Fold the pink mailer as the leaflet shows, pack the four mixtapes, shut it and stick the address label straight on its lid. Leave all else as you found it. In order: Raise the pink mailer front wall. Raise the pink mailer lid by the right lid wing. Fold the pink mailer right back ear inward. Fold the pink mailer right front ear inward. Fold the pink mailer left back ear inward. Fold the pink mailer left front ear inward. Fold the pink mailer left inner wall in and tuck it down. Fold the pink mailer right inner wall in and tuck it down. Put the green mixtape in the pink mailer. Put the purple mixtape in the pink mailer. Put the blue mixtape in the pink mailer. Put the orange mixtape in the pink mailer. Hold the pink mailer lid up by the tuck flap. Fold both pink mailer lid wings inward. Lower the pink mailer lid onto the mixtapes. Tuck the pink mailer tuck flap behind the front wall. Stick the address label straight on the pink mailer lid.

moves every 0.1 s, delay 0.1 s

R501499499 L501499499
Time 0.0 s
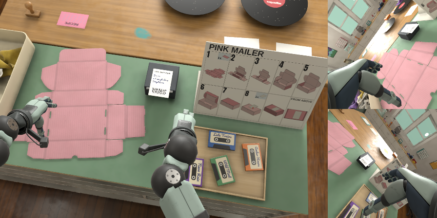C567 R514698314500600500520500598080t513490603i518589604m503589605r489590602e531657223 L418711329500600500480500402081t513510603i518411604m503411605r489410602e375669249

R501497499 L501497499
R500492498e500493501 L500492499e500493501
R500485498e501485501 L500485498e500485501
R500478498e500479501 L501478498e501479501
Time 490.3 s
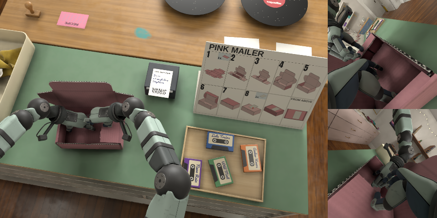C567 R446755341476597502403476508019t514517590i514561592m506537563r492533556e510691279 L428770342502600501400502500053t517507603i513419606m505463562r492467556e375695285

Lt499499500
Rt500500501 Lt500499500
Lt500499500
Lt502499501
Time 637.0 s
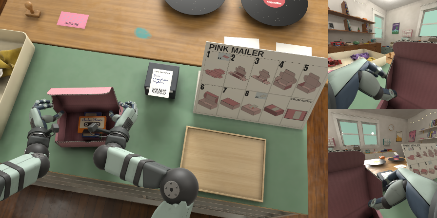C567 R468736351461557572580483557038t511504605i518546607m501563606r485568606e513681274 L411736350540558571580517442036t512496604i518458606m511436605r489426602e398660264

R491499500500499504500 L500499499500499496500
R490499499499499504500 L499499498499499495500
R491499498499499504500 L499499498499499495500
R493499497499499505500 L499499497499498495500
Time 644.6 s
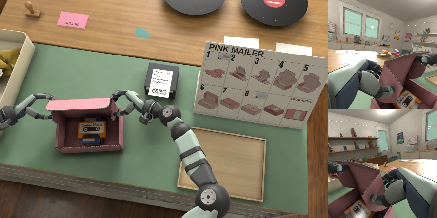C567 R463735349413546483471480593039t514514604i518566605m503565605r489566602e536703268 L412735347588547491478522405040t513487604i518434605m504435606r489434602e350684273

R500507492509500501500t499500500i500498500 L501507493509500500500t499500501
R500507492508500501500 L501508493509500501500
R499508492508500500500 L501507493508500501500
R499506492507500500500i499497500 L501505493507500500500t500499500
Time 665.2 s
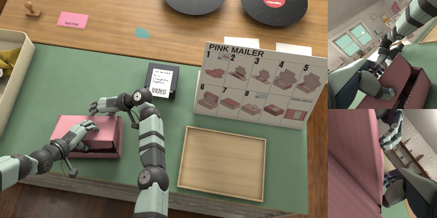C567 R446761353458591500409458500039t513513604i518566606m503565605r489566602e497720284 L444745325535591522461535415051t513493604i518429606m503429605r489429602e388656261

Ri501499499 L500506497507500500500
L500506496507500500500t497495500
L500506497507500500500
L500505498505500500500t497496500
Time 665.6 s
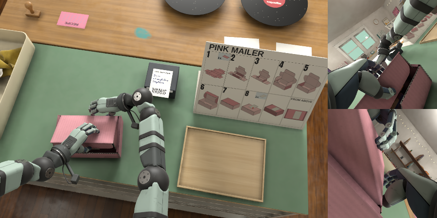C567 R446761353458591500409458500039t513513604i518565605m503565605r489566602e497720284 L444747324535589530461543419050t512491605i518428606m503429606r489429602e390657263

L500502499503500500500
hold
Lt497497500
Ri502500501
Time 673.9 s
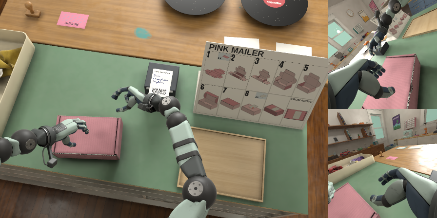C567 R465743357414545476476507597039t513514604i520565606m505565605r492534556e529707273 L434744326522597497436512424044t513489604i518433605m503432605r490432602e379656262

R508502497488511505500 L497499502500503502500
R507500497489510505500 L498499501501503501500
R508500497489510506500 L497499501501503501500
R508500497489511506500 L496499501501503501500
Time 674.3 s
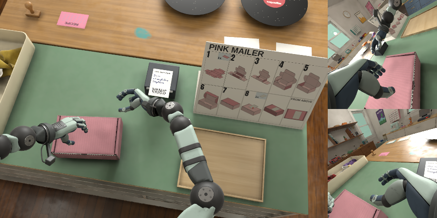C567 R468743356408534483491523597039t513514604i520565606m505565605r492534556e534709270 L433743327520598496433511427044t513489604i518433605m503432605r490432602e379656263

R508500497489511505500 L497499502501503501500
R509499497489511505500 L497499502501503501500
R509500497489511506500 L497499502500503502500
R508501497489511506500 L496499502500503502500
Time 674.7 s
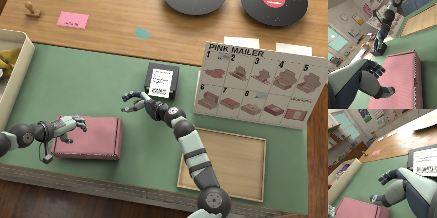C567 R472743356403524494504538592039t513514604i520565606m505565605r492534556e539710266 L432743328518598496429510430044t513489604i518433605m503432605r490432602e379657263

R508501497489511506500 L496499502501503501500
R508501497489511506500 L496498502501503501500
R507501497489511506500 L496498502501503501500
R507501498489511507500 L497499501501503502500
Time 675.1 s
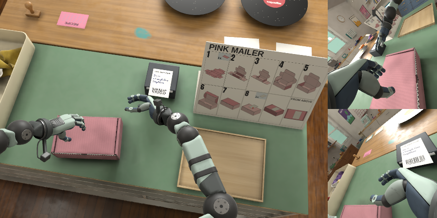C567 R476744356401515507514554583039t513514604i520565606m505565605r492534556e542711263 L430743329515599496426509433044t513489604i518433605m503432605r490432602e379657264

R508502498490511507500 L496499502501503502500
R508502498490511506500 L496498502501504501500
R508501498490512506500 L496498502501504501500
R506501498490512507500 L495498502500503501500
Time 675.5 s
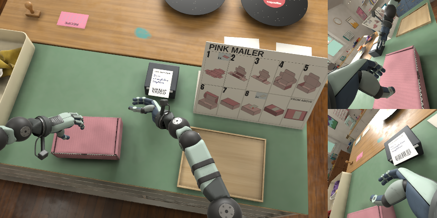C567 R480745356403508522521568571039t513514604i520565606m505565605r492534556e545712260 L429743331513599497422508438044t513489604i518433605m503432605r490432602e379658265

R506502499490512507500 L496499502500503502500
R507503499491512507500 L496499502501503502500
R507503499491512507500 L497499502501504501500
R508503500491512507500 L497498502501503501500
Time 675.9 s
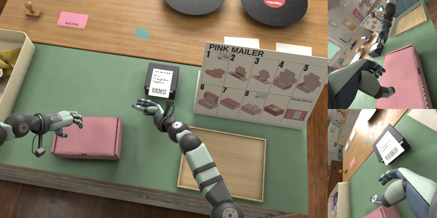C567 R483746356408502538525579556039t513514604i520565606m505565605r492534556e547713258 L427742332510599497419507441044t513489604i518433605m503432605r490432602e379659266

R508504500491512507500 L496498501501503501500
R509505499491512507500 L496498502501503502500
R510504498492512507500 L496499502501504502500
R510504499492512507500 L496500502501504501500
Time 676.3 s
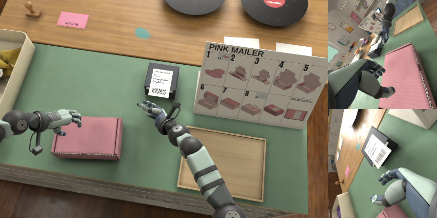C567 R488748357416498554524588540039t513514604i520565606m505565605r492534556e548714256 L426742333508600498416506445044t513489604i518433605m503432605r490432602e379660266

R510504500492513507500 L496499503501503501500
R509504500492513507500 L495498503500503502500
R510505499493513508500 L496499502500504502500
R510505499493513508500 L496499503501504501500
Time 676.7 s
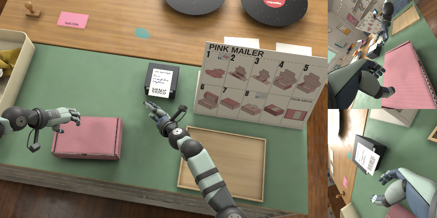C567 R493750357428497569520595525039t513514604i520565606m505565605r492534556e549715255 L425742335506600498413504450044t513489604i518433605m503432605r490432602e379661267

R509505499493513507500 L496499503501504501500
R509504500493513507500 L496499502501504502500
R509504500494513508500 L496500502501503502500
R510504499495514508500 L497499503501503501500
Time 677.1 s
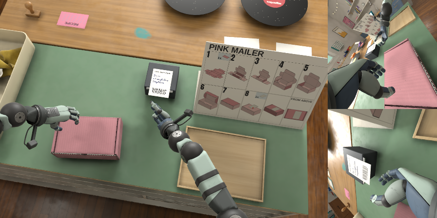C567 R497752358443497582513598512039t513514604i520565606m505565605r492534556e549715254 L423742336503600499411502455044t513489604i518433605m503432605r490432602e379662269

R510504498495514508500 L497499503501504501500
R510504499495513507500 L496499503501504502500
R509503500495511506500 L496499501501503502500
R506501500496508505500 L498499501501502501500
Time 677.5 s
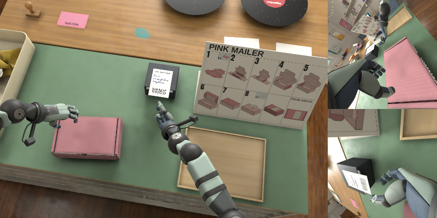C567 R503755358461499592503600503039t513514604i520565606m505565605r492534556e550716254 L422742338501600500408501460044t513489604i518433605m503432605r490432602e379663270

L498498500
R500499499
hold
hold
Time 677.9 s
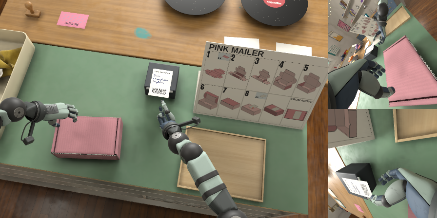C567 R504755358465500594500600500039t513514604i520565606m505565605r492534556e550716254 L422741339500600501408500461044t513489604i518433605m503432605r490432602e379663270

R500499499500501500500
hold
hold
hold
R497500506t500504500i500496500m500496500
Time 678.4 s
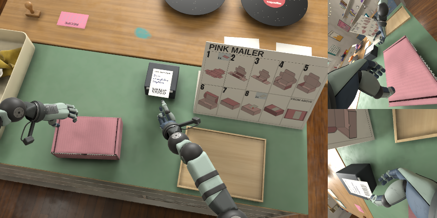C567 R505755358466500594499600500039t513514604i520565606m505565605r492534556e550716254 L422741339500600501408500461044t513489604i518433605m503432605r490432602e379663270

R495501513500499500500t500505500i500494500m500495500e490506513
R494501518t500505500m500495500
R495501519t500504500i500496500m500496500
R494499517t500504499i500497499m500497499
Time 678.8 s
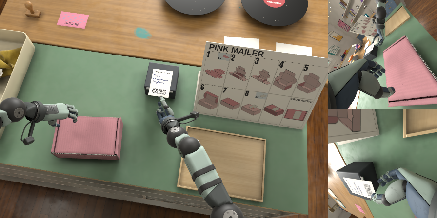C567 R503756366465500594499600500028t513519604i520559606m505559605r492534556e545717260 L422741339500600501408500461044t513489604i518433605m503432605r490432602e379664269

R494499513t501512497i499493498m500494498r500500498 L499499498
R495498509t500501500i500499500m500499500r499500500
R496499505t500503500i500498500m500498500r500500499
Rt499495502i501503501m501502501r500500501
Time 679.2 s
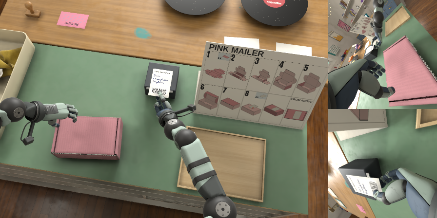C567 R501756370465500594499600500020t513524604i520556605m505556605r491534555e541717263 L422741338500600501408500461044t513489604i518433605m503432605r490432602e379664269

hold
hold
Ri500501500m500501500
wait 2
R499499500
R499499501
hold
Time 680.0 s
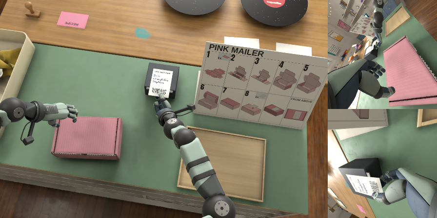C567 R501756371465500594499600500025t513521605i520558605m506558605r492534555e541717264 L422741338500600501408500461044t513489604i518433605m503432605r490432602e379664269

hold
hold
R500498496
R501497494
hold
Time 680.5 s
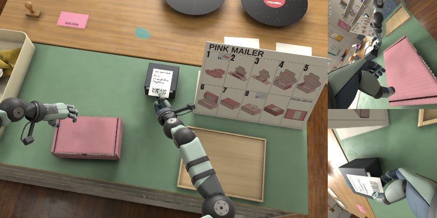C567 R501756370465500594499600500025t513521605i520558605m506558605r492534555e542717263 L422741338500600501408500461044t513489604i518433605m503432605r490432602e379664269

hold
R499499499
hold
Rt500503500i500498500m500498500
Rt500506500i500495500m500495500
Rt500506500i500495500
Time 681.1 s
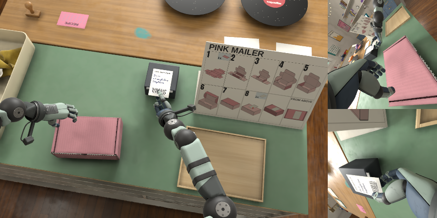C567 R501756370465500594499600500022t513522605i520557605m506557605r492534555e542717263 L422741338500600501408500461044t513489604i518433605m503432605r490432602e379664269

Rt500506500i500495500m500495500
Rt500506500i500495500m500495500
Rt500506500i500495500m500495500
Rt500506500i500495500m500495500
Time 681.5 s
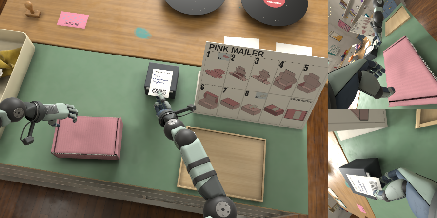C567 R501756370465500594499600500009t513529605i520551605m506550605r492534555e542717263 L422741338500600501408500461044t513489604i518433605m503432605r490432602e379664269

Rt500506500i500494500m500495500
Rt500505500i500494500m500495500
Rt500502499
Rt500506498i499499499m500499499
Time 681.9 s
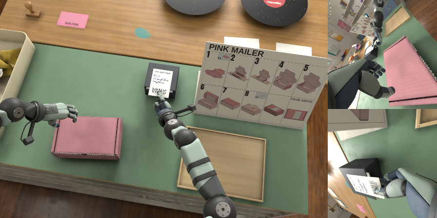C567 R501755370465500594499600500000t513534606i520545606m506545606r492534555e542717263 L422741338500600501408500461044t513489604i518433605m503432605r490432602e379664269

Rt501511496i498497498m499497498r500500498
Rt501515494i498496497m499496497
Rr500500497
R499498498i499494498m500495497
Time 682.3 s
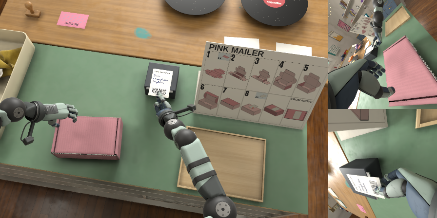C567 R501755370466500594499600500000t512536604i519544605m505545605r492534554e542717263 L422741338500600501408500461044t513489604i518433605m503432605r490432602e379664269

R499495498m500494497r500500498
R499494498r500500498
R499492499r500500498
R499492499
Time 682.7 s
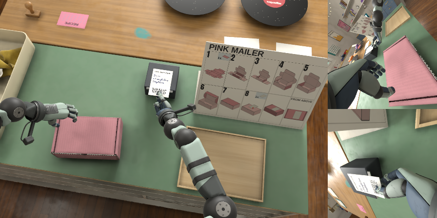C567 R501754370466500594499600500000t513536604i520544605m506545605r492534551e542716263 L422741339500600501408500461044t513489604i518433605m503432605r490432602e379664269

R498493498r500500498
hold
hold
Rr500501498
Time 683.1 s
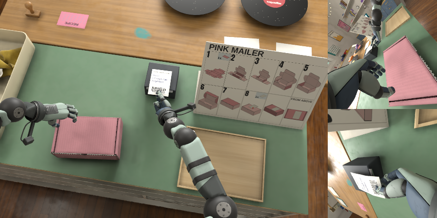C567 R501752370465500594499600500000t513536604i520544605m506545605r492534549e542715263 L422741338500600501408500461044t513489604i518433605m503432605r490432602e379664269

hold
R499498499
R499494499
R499490499r500501499
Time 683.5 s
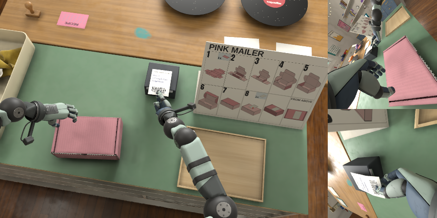C567 R501752370465500594499600500000t513536604i520544605m506545605r492535547e542715263 L422741338500600501408500461044t513489604i518433605m503432605r490432602e379664269

R499485498
R498482496
R495481492500499500500
R492481488
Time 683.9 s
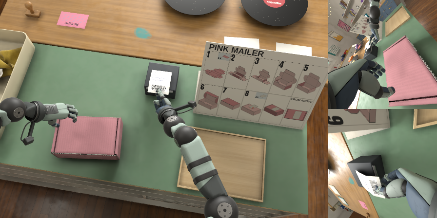C567 R500746369465500594499600500000t513536604i520544605m506545605r492536546e543712262 L422741338500600501408500461044t513489604i518433605m503432605r490432602e379664269

R487481484500498500500
R484482480500498500500
R483485480500498500500
R485489483
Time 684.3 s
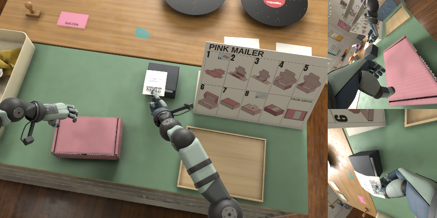C567 R495738362463500593499600500000t513536604i520544605m506545605r492536546e545709260 L422741338500600501408500461044t513489604i518433605m503432605r490432602e379664269

R491493490
R496497496
hold
hold
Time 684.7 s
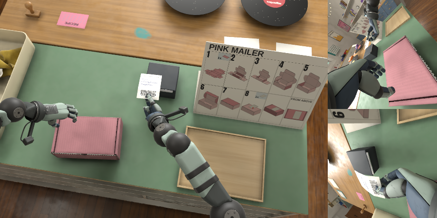C567 R492736359462500593499600500000t513536604i520544605m506545605r492536546e545708260 L421741338500600501408500461044t513489604i518433605m503432605r490432602e379664269

R494499491500499500500t500512496
R489498483499499500500
R483496476
R479496472498499500500e500500501
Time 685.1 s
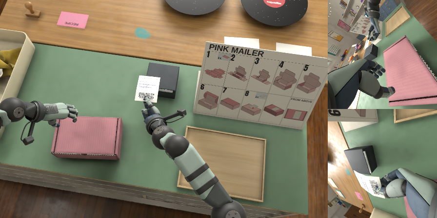C567 R489736354461501592499600499000t512536605i520544605m506545605r492536546e546707258 L422741338500600501408500461044t513489604i518433605m503432605r490432602e379664269

R476498471497499500500
R475501471497499500500
R474500472498499499500
R473499473497499500500
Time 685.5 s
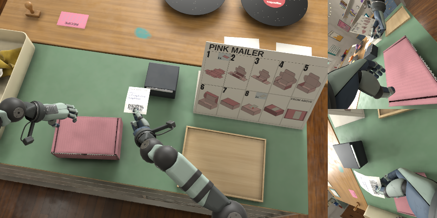C567 R479736342460504592499600495000t512536605i520544605m506545605r492536546e546706259 L422741338500600501408500461044t513489604i518433605m503432605r490432602e379664269

R471500474497499500500
R470501474497499500500
R468501474497498500500
R467500474497498500500
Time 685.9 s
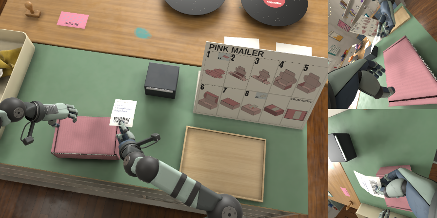C567 R467736331459508591499600491000t512536605i520544605m506545605r492536546e540703264 L421741338500600501408500461044t513489604i518433605m503432605r490432602e379664269

R466502475496499500500
R466503478496499500500
R469504484497499500500e473487516
R473504490497499500500
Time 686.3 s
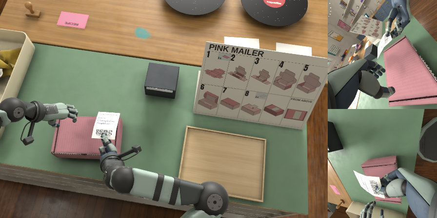C567 R453738322457512589499599486000t512536605i520544605m506545605r492536546e529698272 L421741338500600501408500461044t513489604i518433605m503432605r490432602e379664269

R477505495497499500500
R480507497
R485507499499499500500
R490507499
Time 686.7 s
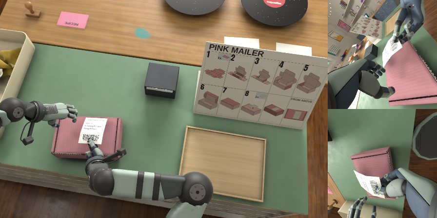C567 R443741320456515589500598483000t512536605i520544605m506545605r492536546e521696276 L421741338500600501408500461044t513489604i518433605m503432605r490432602e379664269

R495504499
hold
hold
hold
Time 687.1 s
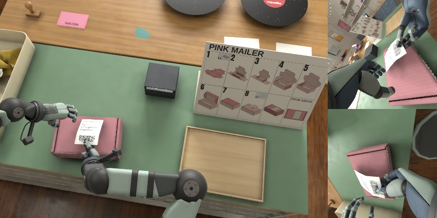C567 R441742320456516588500598482000t512536605i520544605m506545605r492536546e520697277 L421741338500600501408500461044t513489604i518433605m503432605r490432602e379664269

hold
hold
R501500499
hold
hold
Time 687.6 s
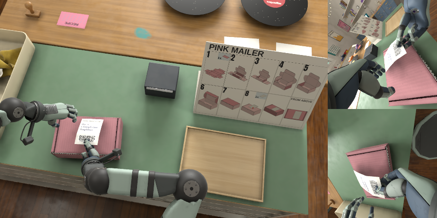C567 R442742320456516588500598482000t512536605i520544605m506545605r492536546e521697277 L421741338500600501408500461044t513489604i518433605m503432605r490432602e379664269

R500499499
hold
L502500499500501500500r500502500
R499500500 L505500499500503500500t500494500i500503500m500501500
R499501501499500501500 L510500499500504500500t500499500i500501500r500501500
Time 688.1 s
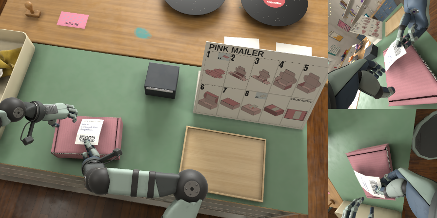C567 R442742321456516588500598482000t512536605i520544605m506545605r492536546e521697277 L422741338500600501407500462043t513488604i518433605m503432605r490433602e379665270

R499503501499499501500 L513500500500505500500t500496500i500502500r500501500
R500504500 L515501500500506500500t500501500m500502500
R500506499 L516502501500507500500
R500505498498500500500 L517503501500507500500
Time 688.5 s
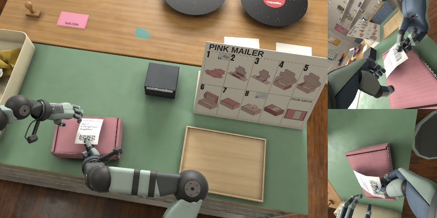C567 R441744321455516588499598482000t512536605i520544605m506545605r492536546e521699277 L427742339500600501405500470039t513486604i518435605m503434605r490434602e382668272

R500504497496500501500 L515503501500506500500
R500503497495500501500 L513503500500505500500
R499502497494500500500 L512504499500505499500
R499502498493500500500 L512504499500505499500
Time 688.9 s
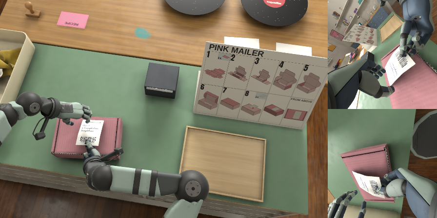C567 R442746321455521587498597476000t512536605i520544605m506545605r492536546e521699277 L434743340500600500402500478039t512487604i518435605m503435605r490434602e385672275

R499502498493500500500 L512505500500505500500
R499502498494500500500 L511504501501504500500
R500502498495500500500 L509504500500504500500
R500501499497500500500 L506502499
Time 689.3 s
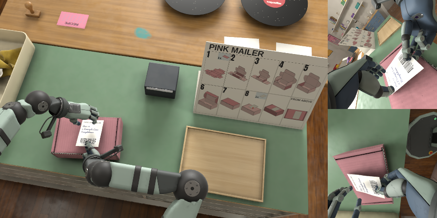C567 R441748320455529584498594467000t512536605i520544605m506545605r492536546e521699277 L439746340500600501401501485039t512487604i518435605m503435605r490434602e387676278

L502501499500501500500
hold
hold
L500503498
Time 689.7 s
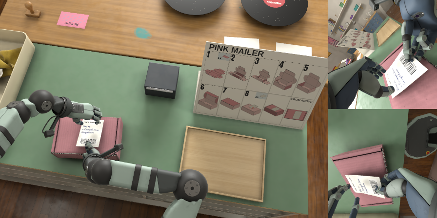C567 R441748320455531584498594465000t512536605i520544605m506545605r492536546e521699277 L440746340500600500401500487039t512487604i518435605m503435605r490434602e388677278

L502506498
L503509499
L503510499
R500499499500499500500 L502510498
